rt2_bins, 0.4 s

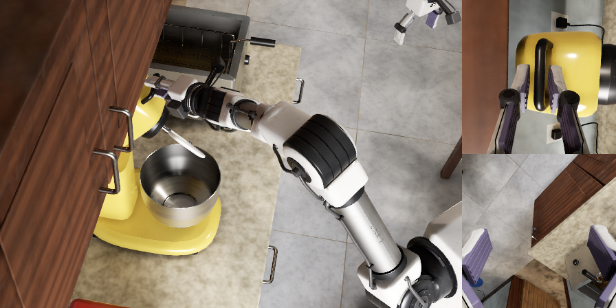R 565 -248 452, 0 0 -100, 0 100 0, 96. L 710 394 501, 89 19 -41, -33 -33 -88, 19. Camera -282 967 1708, 49 -39 -78, -58 -82 5

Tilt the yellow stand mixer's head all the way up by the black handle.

0 127 128 128 128 128 128 0 92 111 131 132 123 127 164
